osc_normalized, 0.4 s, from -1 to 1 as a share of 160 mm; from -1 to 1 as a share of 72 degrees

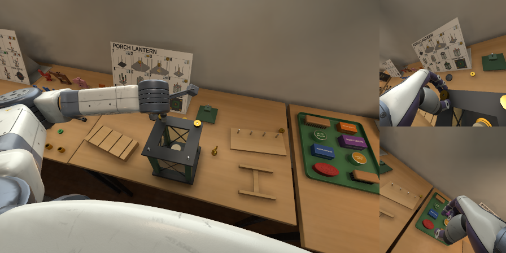R 416 -407 1107, 0 0 -100, 100 -2 0, 22, tips 15 21 124, 15 73 125, 6 43 74, -10 40 66, -21 40 59. L 462 203 985, 1 -2 -100, -83 -55 0, 22, tips 15 -27 125, 24 -64 126, 7 -66 125, -10 -40 66, -21 -39 60. Base. Head 14 55. Camera 121 17 1455, 56 14 -82, 24 -97 0

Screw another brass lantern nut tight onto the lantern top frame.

[0.000, 0.000, 0.000, 0.000, 0.000, 0.000, 0.54, 0.000, 0.000, 0.000, 0.000, 0.000, 0.000, 0.000, 0.000, 0.000, 0.000, 0.000, 0.000, 0.000, 0.000, 0.000, 0.002, -0.002, -0.002, 0.002, 0.001, -0.567, 0.97, 0.010, -0.110, -0.034, -0.006, 0.049, -0.017, -0.006, 0.049, -0.022, 0.000, 0.000, -0.018, 0.001, 0.000, -0.020, 0.000, 0.000, 0.000, 0.000, 0.000]
